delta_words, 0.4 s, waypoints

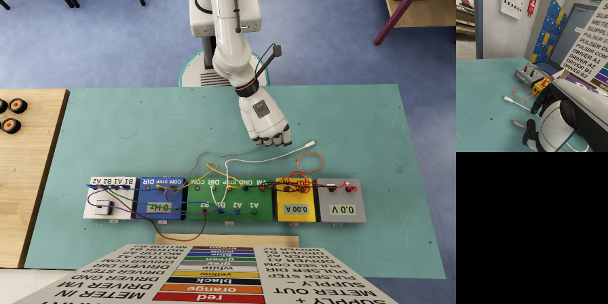R 128 707 305, 27 96 4, 41 -8 -91, 4, tips 24 48 154, 26 86 156, 9 62 106, -14 57 94, -30 56 84. Base. Camera 774, -4 95 32, 100 5 0

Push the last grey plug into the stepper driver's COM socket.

R right 21 down 45 away 5 tipaway 4 close 1t500500500i500500500m500500500r500501499l500500499
